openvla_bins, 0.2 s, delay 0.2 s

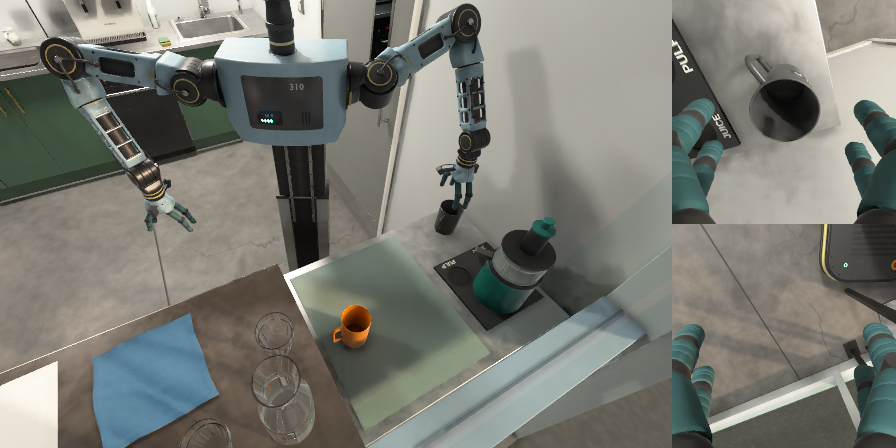R -554 1 1103, -1 66 75, 100 1 0, 112, tips 19 -66 131, 19 66 131, -19 66 131, -19 -66 131. L 411 -105 1145, -1 67 74, -14 -74 66, 102, tips 19 59 131, 19 -59 131, -19 -58 131, -19 59 131. Base. Camera 965, 1 -66 -75

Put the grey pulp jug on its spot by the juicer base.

128 128 128 128 128 128 255 128 128 128 128 128 128 128 128 128 128 128 128 128 128 128 128 128 128 233 128 128 128 128 128 128 128 128 128 128 128 128 128 128 128
